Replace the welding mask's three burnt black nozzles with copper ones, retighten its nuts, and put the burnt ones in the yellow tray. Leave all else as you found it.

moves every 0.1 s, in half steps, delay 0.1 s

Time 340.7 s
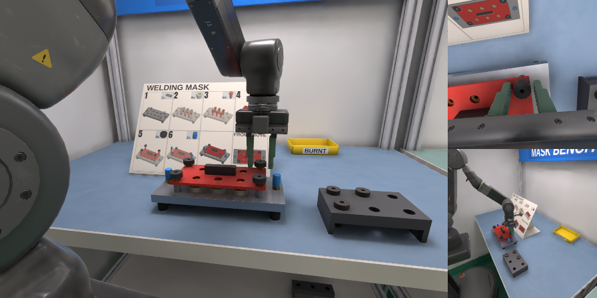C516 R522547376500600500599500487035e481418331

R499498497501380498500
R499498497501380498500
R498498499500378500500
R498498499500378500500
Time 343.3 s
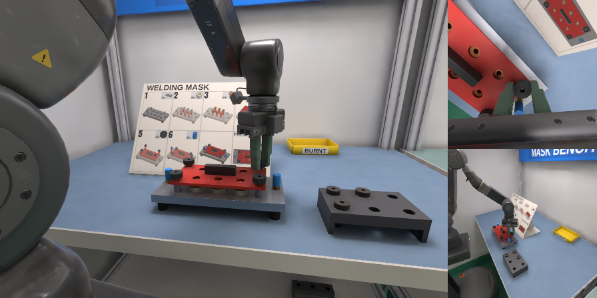C516 R522547376500600500574500567025e481418331

R498498499500620500500
R500498500500620500500
R500498500500622500500
R500498500500622500500
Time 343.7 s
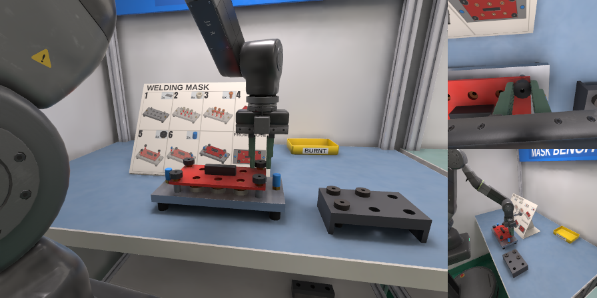C516 R522547376500600500597500474025e481418331

R500498500500620500500
R500498500500620500500
R501498498500622500500
R501498498500622500500
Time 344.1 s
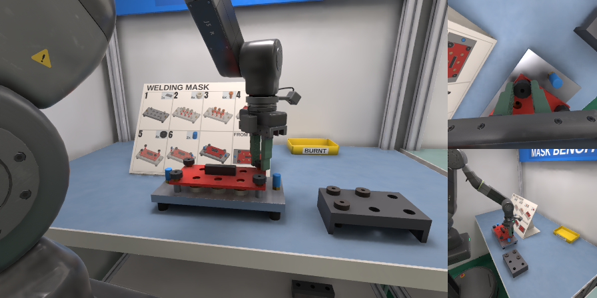C516 R522547376500600500540500409025e481418331

R501498498499622502500
R501498498499622502500
R501498498500620500500
R501498498500620500500
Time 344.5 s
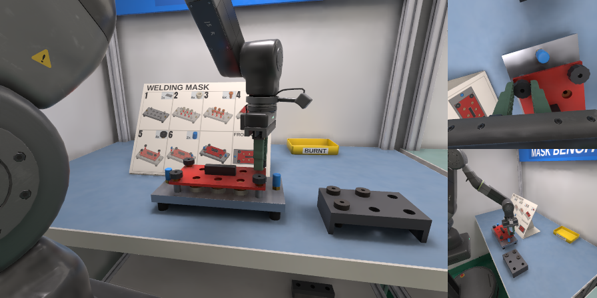C516 R522547376500600500454500411025e481418331

R499498497500622500500
R499498497500618500500
R499498497500602500500
R499498497500578500510
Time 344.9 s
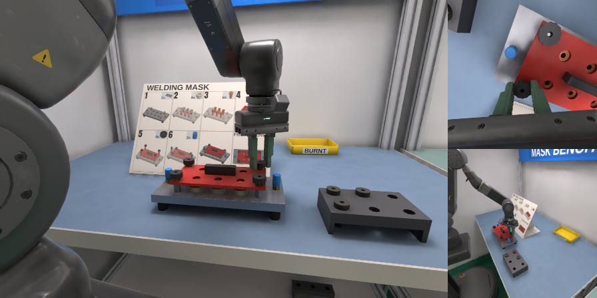C516 R522547376500600500405500469025e481418331

R499498497500544500500
R499498497500516500500
hold
hold
